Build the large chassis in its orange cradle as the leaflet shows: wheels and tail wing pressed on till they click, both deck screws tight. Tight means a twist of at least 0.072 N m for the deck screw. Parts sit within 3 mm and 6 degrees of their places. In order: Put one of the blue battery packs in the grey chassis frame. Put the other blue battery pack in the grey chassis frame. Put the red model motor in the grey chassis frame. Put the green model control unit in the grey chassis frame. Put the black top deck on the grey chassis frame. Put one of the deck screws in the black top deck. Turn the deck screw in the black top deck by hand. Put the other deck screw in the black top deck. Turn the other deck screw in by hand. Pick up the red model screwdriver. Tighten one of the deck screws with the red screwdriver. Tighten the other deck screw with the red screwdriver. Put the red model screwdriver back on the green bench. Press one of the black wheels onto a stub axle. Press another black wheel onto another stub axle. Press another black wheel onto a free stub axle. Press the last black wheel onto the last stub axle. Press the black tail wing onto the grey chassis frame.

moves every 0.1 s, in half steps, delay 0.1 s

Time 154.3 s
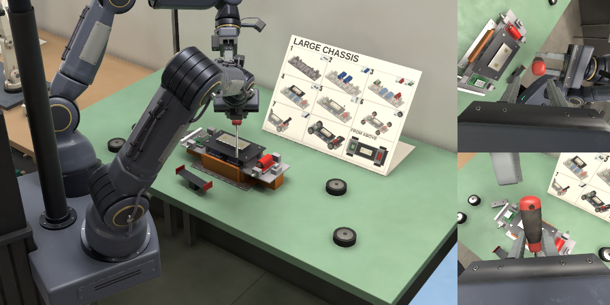C532 R501724645502577564600500497030e480643540 L493707662502576435501435424050e422648668

R532540442480562504500 L386524548532500502500
R538544434480568506500 L390526548534500502500
R540548428478574510500 L390524548534502502500
R536550426480576514500 L392522546532502502500
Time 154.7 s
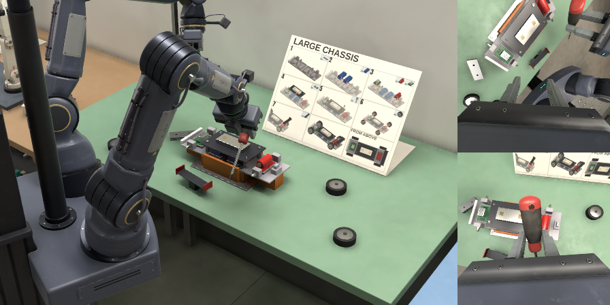C532 R509734631525586544586501449031e468637548 L466713674501590457502457410050e396638663

R534550424482576516500 L392522546532500502500
R532552422484578518500 L388522546532500502500
R530550424486576520500 L390520546532500502500
R528552426490576522500 L400518544530500502500
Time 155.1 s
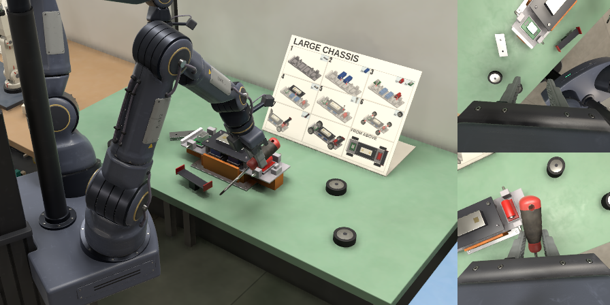C532 R516744618531593520551501414031e467637556 L446718683501597476502476403050e380636660

R526550430494574524500 L414514538526500502500
R526550430498576524500 L426512530522500502500
R524548434502574524500 L444508520516500502500
R524548436504570522500 L468504512510500502500
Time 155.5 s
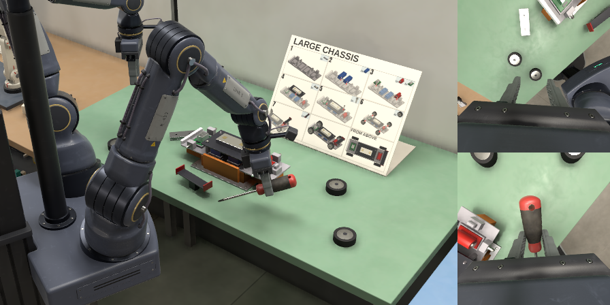C532 R523755602519598499497500400031e473640564 L427722691500600495502495400050e363638655

R524546442506566520500
R518546452508556516500
R512544464508542512500
R508538478506526508500
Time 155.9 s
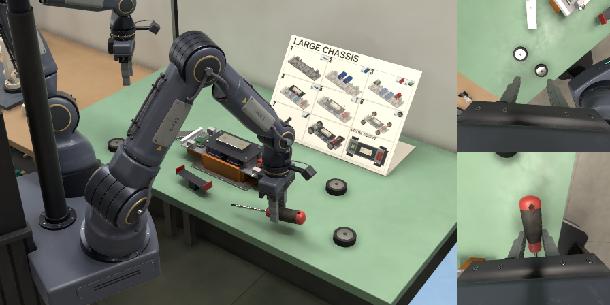C532 R528767589502600499446500416031e486648565 L423722693499600500502500400050e360638654

R502532490502512504500
R500518496
hold
hold
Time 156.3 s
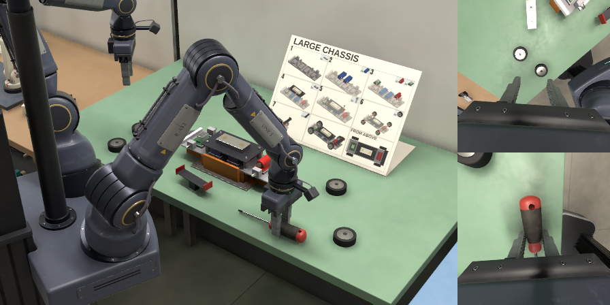C532 R529773587499600500439499421031e489650566 L423722693499600500502500400050e360638654

hold
R498502498500500500518
hold
hold
hold
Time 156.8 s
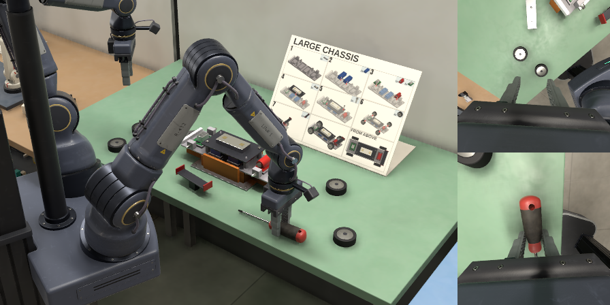C532 R529773587499600500439500421037e489650565 L423722693499600500502500400050e360638654

hold
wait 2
R500498500
hold
hold
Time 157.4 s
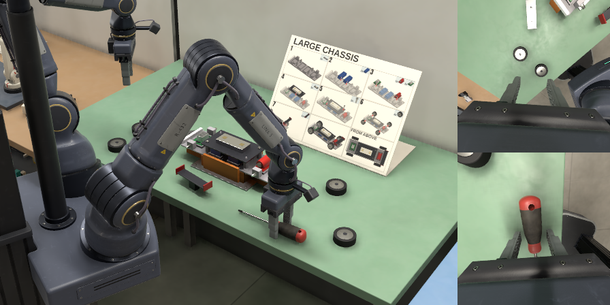C532 R529773587499600500439499421049e489650566 L423722693499600500502500400050e360638654

hold
R498468496 L488526492500498514526
R494436490 L480554484500496528500
R482418470 L474574478498496540500
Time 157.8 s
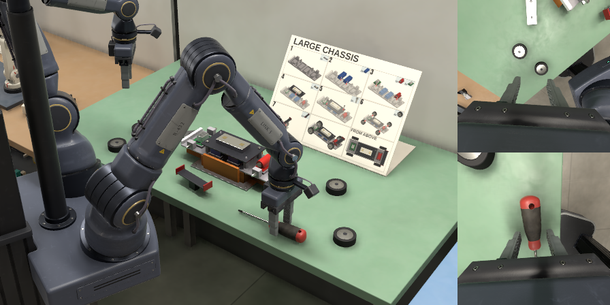C532 R529767586499600500439500421049e485647563 L421728692489599499503500400051e365637656

R470412448 L468588476498496550500
R462408432500500500500 L464596474498494556500
R458408426 L466594474496494554500e670520538
R454406422 L468586476496496550500e668538534
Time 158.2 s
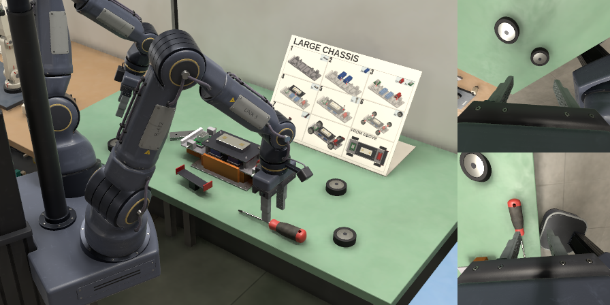C532 R523750575500600501439500421049e474639550 L415746687456590496507499400076e386637662

R454412424 L476568480498496542500
R456416428 L478554484498496534500
R460422434 L484540486498498524500
R466434444 L492522492498498512500
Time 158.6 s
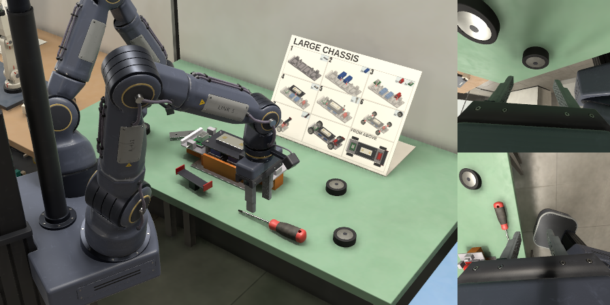C532 R514731560500600501439501421049e456636525 L410760683431572493510499401076e417646669

R474450458
R484472476
R494490492
hold
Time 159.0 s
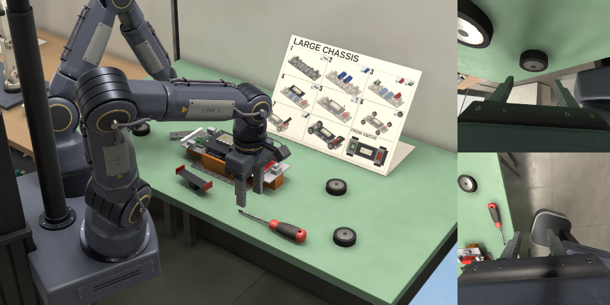C532 R509723552500600501439500421049e447639511 L409762682429570492511499401076e423649670

hold
L498522500
L498544502
L500548504
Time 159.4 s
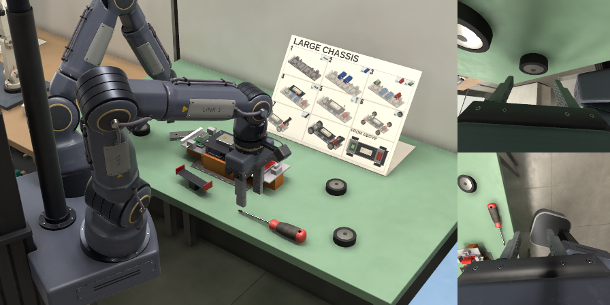C532 R510723552499600500439500421049e447639512 L409766683429570492511499401076e426652672

L500538502
L498520500
hold
hold
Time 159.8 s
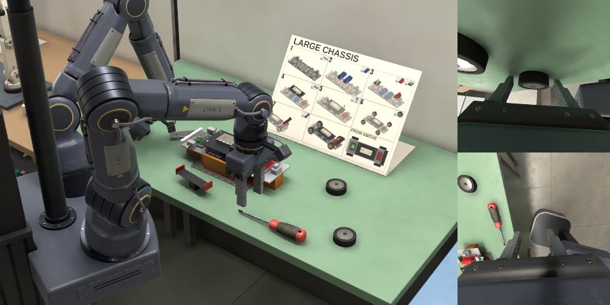C532 R510723552499600500439500421049e447639512 L409771683429570492511499401076e430656674

L498500500500500500460
L500500500500500500460
L500498500500500500460
L498498500
L498500500500500498460
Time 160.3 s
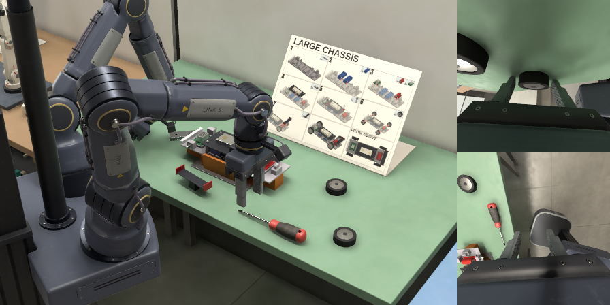C532 R510723553499600500439500421049e447639512 L410771683429570492511499401061e430656674

L498500498500500500490
L498496498500500500490
L498480498500500500490
L498462500
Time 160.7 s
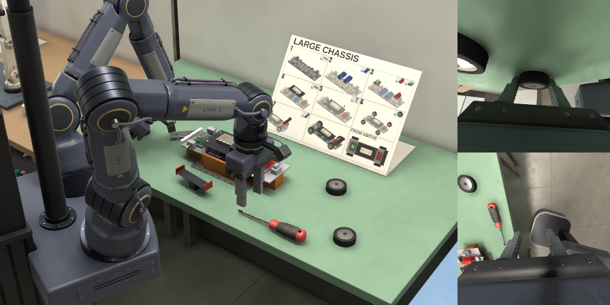C532 R510723553499600500439500421049e447639512 L410771683429570492511499401055e429655673

L500446500
L500444500
L498464500
L498486500
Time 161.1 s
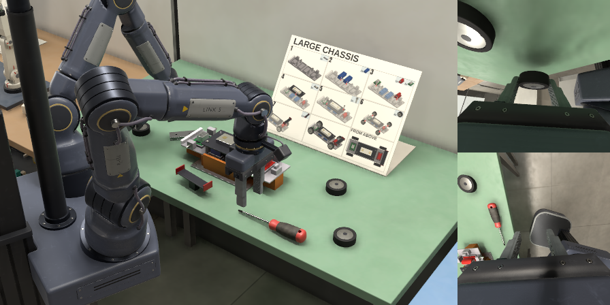C532 R510723552499600500439500421049e447639512 L410760683429570492511499401055e421648670

hold
hold
L508476492502498496500
L522454482502496488500
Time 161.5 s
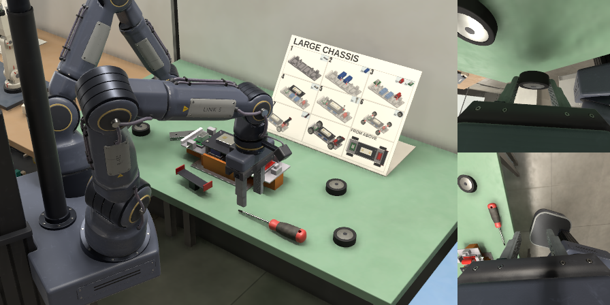C532 R510723553499600500439500421049e447639512 L410760683429570492511499401055e421648670

L548462464504488476500
L574484446506482466500
L596496436508478456500
L604502430510474452500
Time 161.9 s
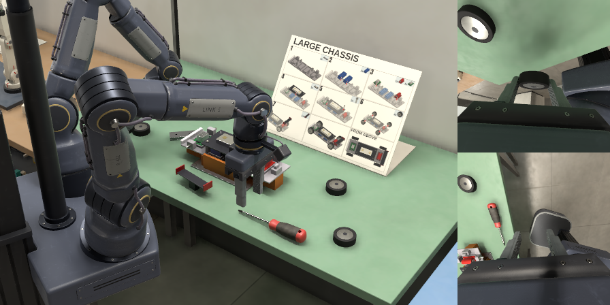C532 R509723552499600500439500421049e447639512 L420753676442581489519500402055e411642665

L606504428514474452500
L612504426516474452500
L608502430518474452500
L608500432520474452500
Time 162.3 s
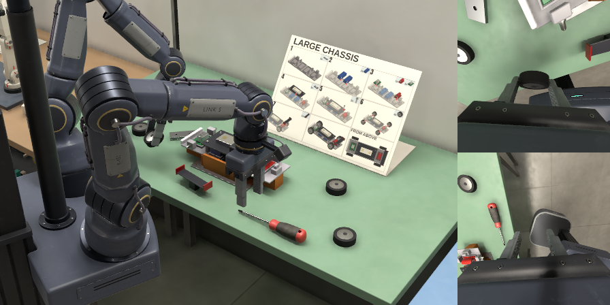C532 R510723552499600500439500421049e447639512 L447754659480598492539501408055e407637657

L610498430524474454500
L608498432526474456500
L608498432528474456500e542498380
L606498434528474456500e546510344
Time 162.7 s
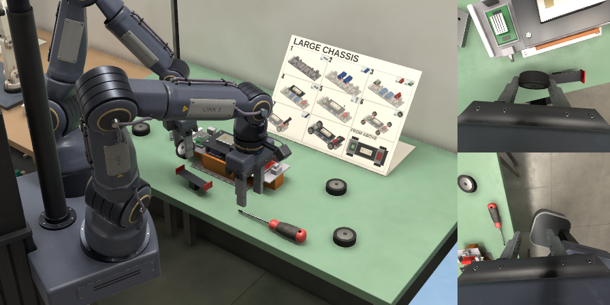C532 R510723552499600500439500421049e447639512 L470754645512599510556501417055e414636639

L606496434532474458500
L604494436536474460500
L602492440538476462500
L596494446536478466500
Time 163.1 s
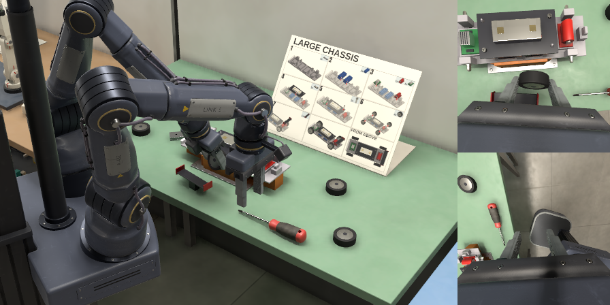C532 R510723552499600500439500421049e447639512 L490753632532589533570501429055e420642609

L574512460528482474500
L550530476518488482500
L528540496510494490500
L512538506
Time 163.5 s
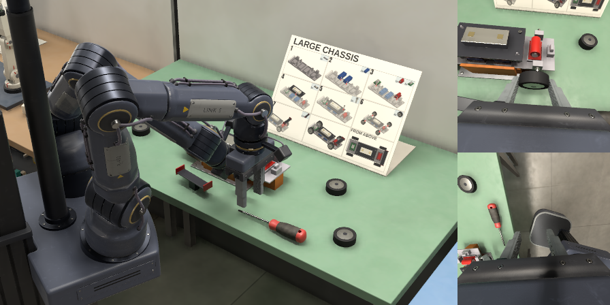C532 R510723552499600500439500421049e447639512 L508757623542572556580501440055e426664579

L504524508
hold
hold
hold
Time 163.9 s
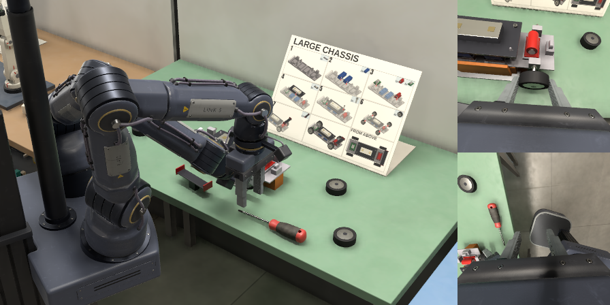C532 R510723552499600500439500421049e447639512 L509761624542571557580501440055e428667578

hold
hold
L496498504
hold
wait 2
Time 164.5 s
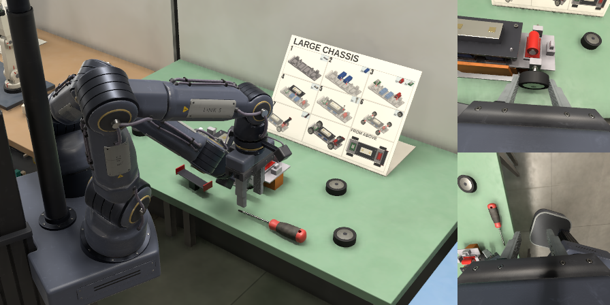C532 R510723552499600500439500421049e447639512 L509761625542571557580501440055e427667578

L502500504
L504500508500502500500
L506500510
L504500512
L504498508
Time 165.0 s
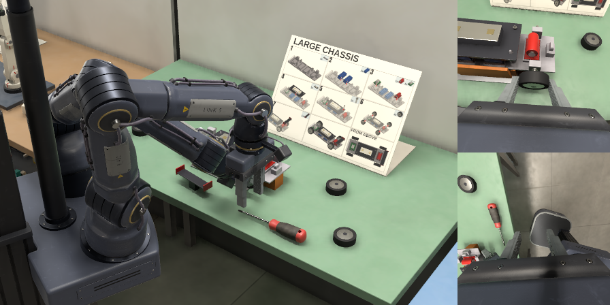C532 R510723552499600500439500421049e447639512 L510761626542571556579501439055e429667578

L502498506
hold
hold
hold
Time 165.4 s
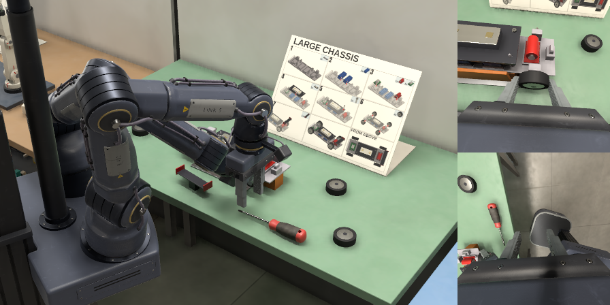C532 R510723552499600500439500421049e447639512 L511761627543571556579501439055e430667579

L502498506
L506498512
L508498516
L508498516
L508498516
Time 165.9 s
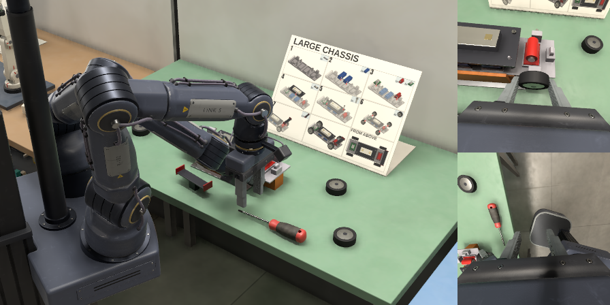C532 R510723552499600500439500421049e447639512 L512762628542571556579501439055e431667580

L508498516
hold
L508498516
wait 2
L504498512
L500498506
